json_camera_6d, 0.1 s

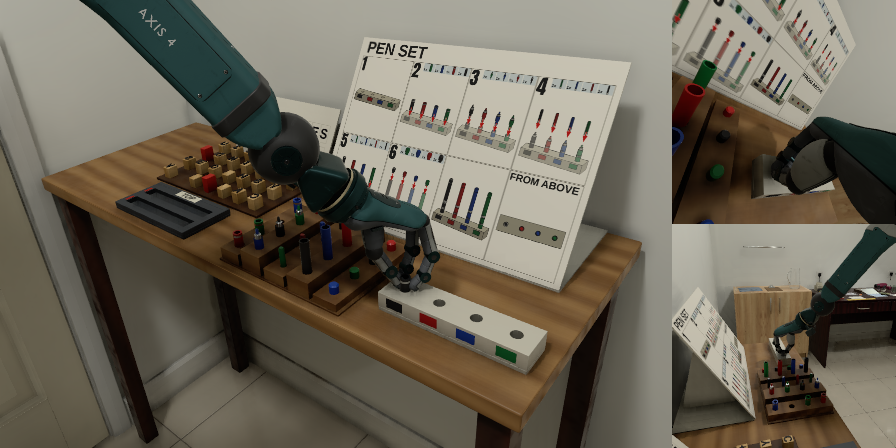R 84 68 721, 17 89 43, 95 -26 16, 0, tips 15 42 122, 20 46 122, 4 58 126. Camera 1257, -7 -87 -48
{"arm": {"position": [0.084, 0.068, 0.721], "rotation": [-0.248, -0.380, 0.891, 0.954, -0.258, 0.156], "gripper": 0.000, "thumb": [0.015, 0.042, 0.122], "index": [0.020, 0.046, 0.122], "middle": [0.004, 0.058, 0.126]}}

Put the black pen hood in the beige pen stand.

{"arm": {"position": [0.083, 0.070, 0.720], "rotation": [-0.247, -0.381, 0.891, 0.955, -0.254, 0.157], "gripper": 0.000, "thumb": [0.017, 0.054, 0.118], "index": [0.020, 0.040, 0.120], "middle": [0.005, 0.047, 0.122]}}
